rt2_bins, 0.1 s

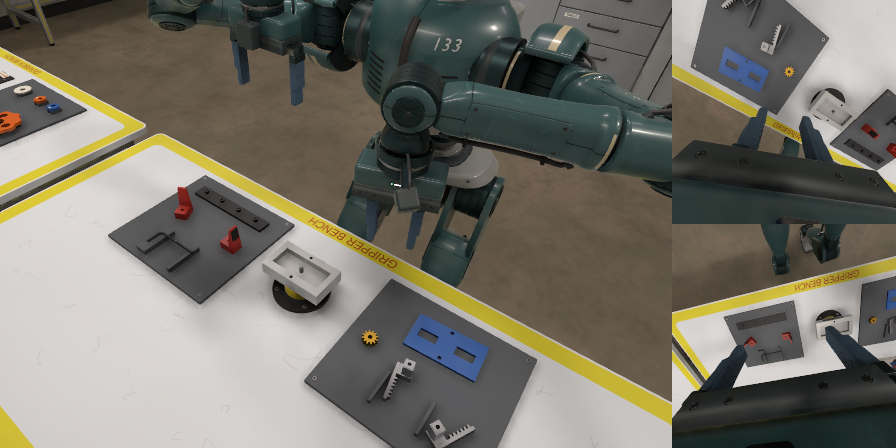R 313 -162 1109, 0 0 -100, 0 100 0, 110. L 409 149 1020, 0 0 -100, 33 -94 0, 46. Base. Camera 825 345 1459, -60 -42 -68, -59 80 3

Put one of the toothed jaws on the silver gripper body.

0 128 128 128 128 128 128 0 131 130 125 128 128 140 149 128 128 128
